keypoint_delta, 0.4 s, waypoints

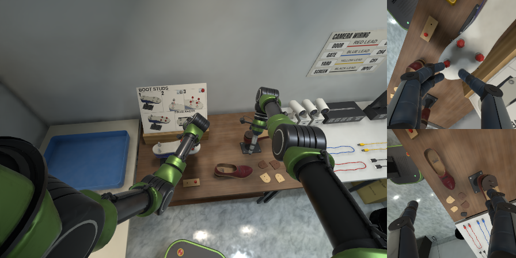R 291 753 502, 0 100 -1, 28 1 96, 126, tips 0 -75 146, 12 74 147, -12 74 147. L -13 842 542, 2 100 -4, -57 4 82, 25, tips 0 22 146, 12 -21 147, -12 -21 147. Base. Camera 1841, 0 80 60, 100 0 0

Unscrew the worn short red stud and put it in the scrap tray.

R500502504499499500499499500 L499498497498501504503501496t500500500i500500500m500500500 B543498500
